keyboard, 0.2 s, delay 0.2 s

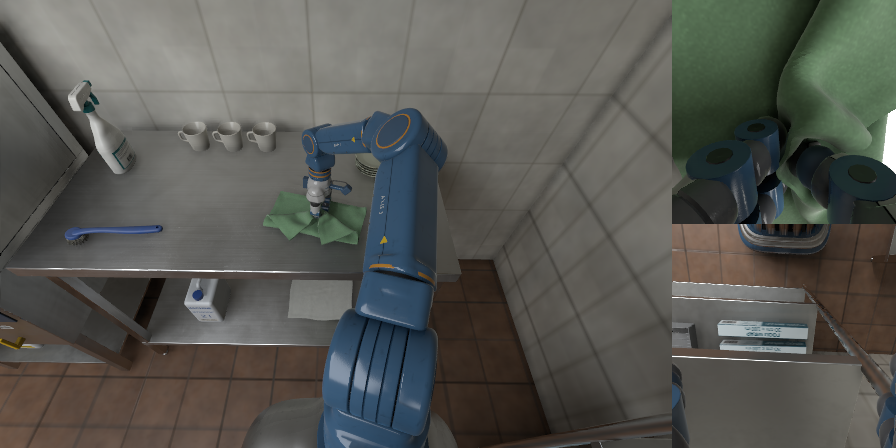R 399 534 -70, 0 100 0, 2 0 100, 115, tips 0 -72 116, 15 70 117, -15 70 117. L -49 702 606, -5 99 -16, -25 -17 -95, 0, tips 0 13 118, 16 -8 120, -15 -8 120. Camera 1634, 0 79 62, 100 0 0

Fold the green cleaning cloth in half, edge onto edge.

L> d2 r8 w3 i1 l1 z44 thumb 0 11 0 index -1 -11 -2 middle 1 -11 -2
